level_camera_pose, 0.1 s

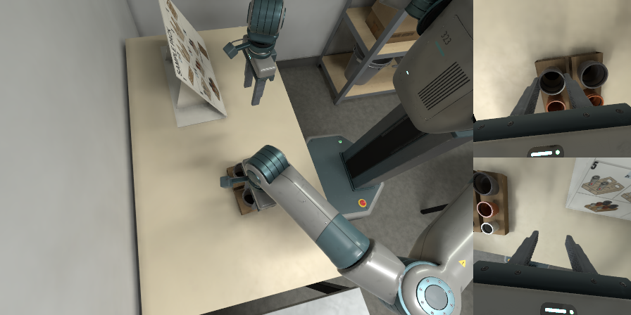R 84 601 482, 0 100 0, -31 0 95, 62. L 91 707 173, 0 100 0, -33 0 95, 54. Camera 779, 6 92 39, 100 -6 0
R521650371500600500469500595062 L523677293500600500467500595054

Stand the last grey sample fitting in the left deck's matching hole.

L524666292500600500467500595072
